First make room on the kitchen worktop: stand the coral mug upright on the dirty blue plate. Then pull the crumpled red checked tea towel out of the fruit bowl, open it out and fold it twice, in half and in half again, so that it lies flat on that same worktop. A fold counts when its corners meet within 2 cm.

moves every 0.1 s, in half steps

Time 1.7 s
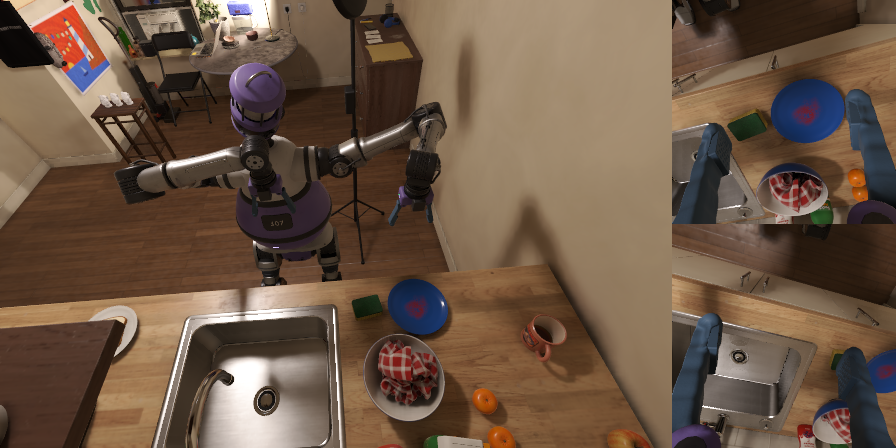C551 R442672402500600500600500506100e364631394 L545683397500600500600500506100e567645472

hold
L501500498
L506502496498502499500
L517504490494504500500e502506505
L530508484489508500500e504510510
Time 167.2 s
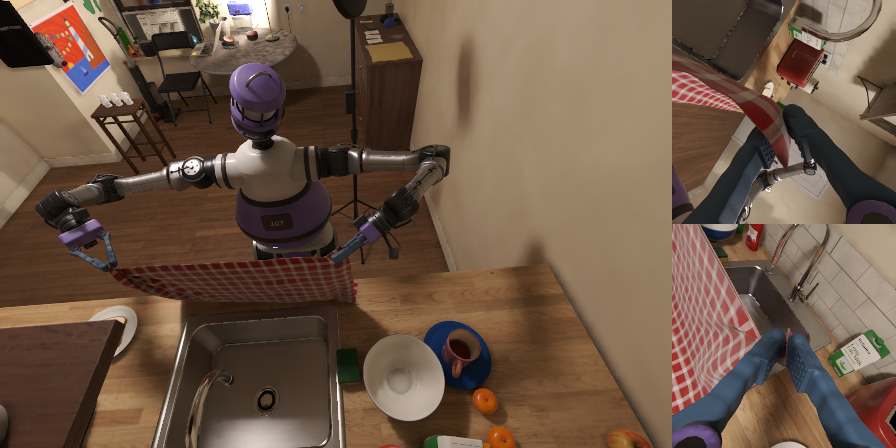C551 R346662348566543439438486423001e281681444 L489667351422544456501429429002e569665444

R501554444507508494500 L505546450492500493500
R501554444509508495500 L507548451494500493500
R501554444509508495500 L507550451495500491500
R503556445509510495500 L505550450495500491500
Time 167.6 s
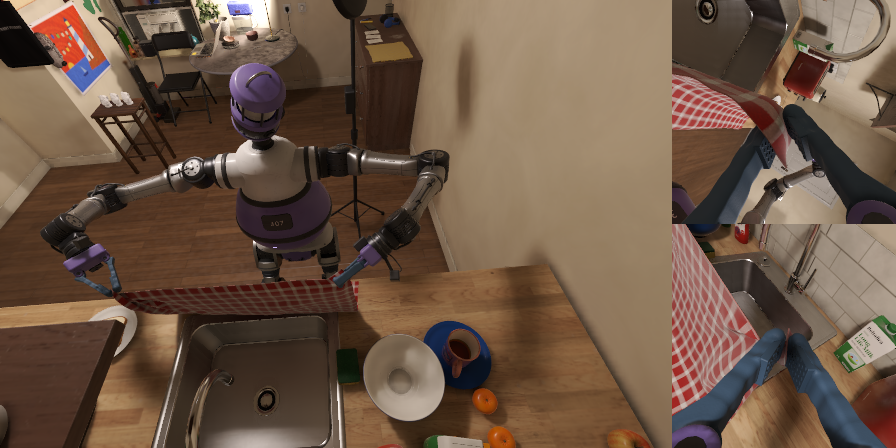C551 R346674336565544438433494426001e283686438 L489677341424546454496426433002e567666438

R501556444508510497500 L505548450495502491500
R501554444508508497500 L507548451494502493500
R503554445507508494500 L507548451494500493500e485506468
R503556445507508494500 L505548450494500493500e483504467
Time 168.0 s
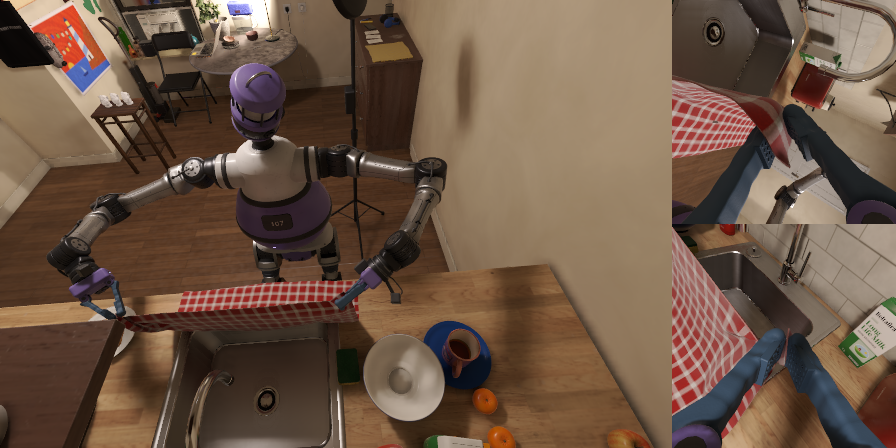C551 R347686325563545437429501429001e286691430 L490688331425548454491424436002e564668430

R501556444509510495500 L505548450493500491500
R501552444508510497500 L504548452495500491500
R502546453506508496500 L506540459496500494500
R502536464505506498500e513506477 L504530469495500496500
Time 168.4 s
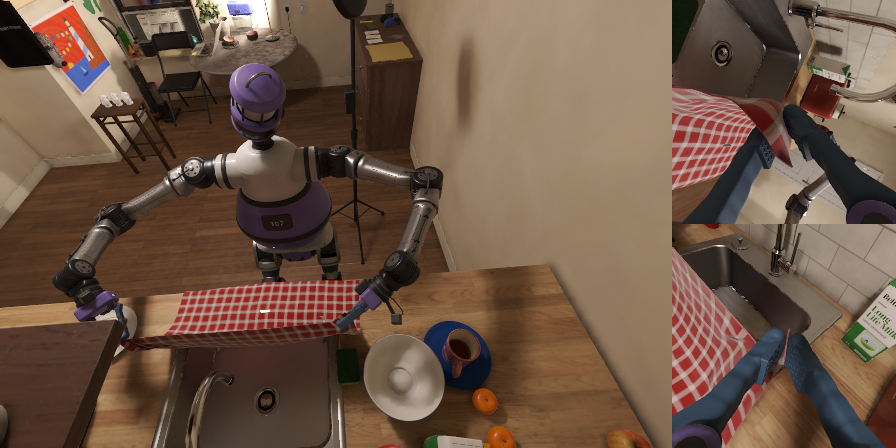C551 R348697314561547436425507434001e291697422 L491697321427550453487422438002e560671423

R499520480e507502488 L502516484497500497500
Re504504495
L503498499
R500500500500500500500
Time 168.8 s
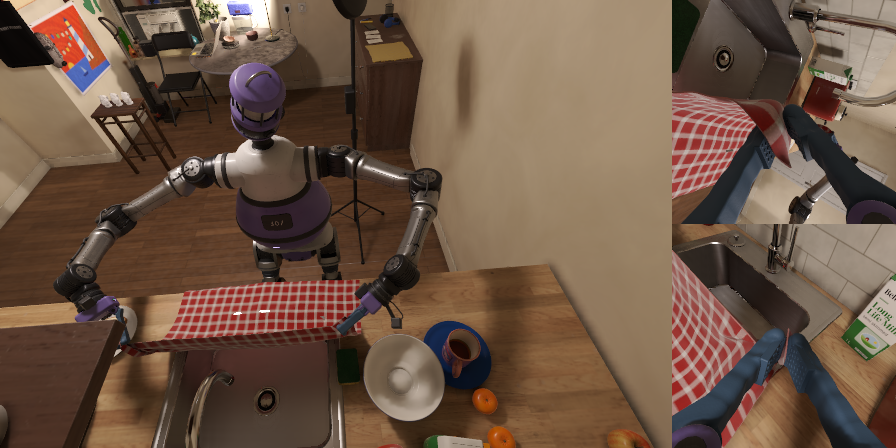C551 R348698313561547436425508434001e292697421 L491698320428550453486422439002e559671421

hold
hold
hold
hold
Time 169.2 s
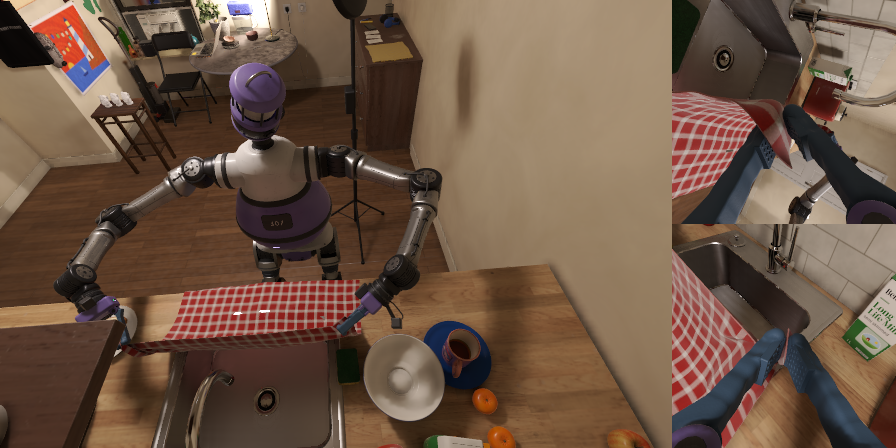C551 R348698312561547436425508434001e292697421 L491698320428550453486422439002e559671421

hold
hold
hold
hold
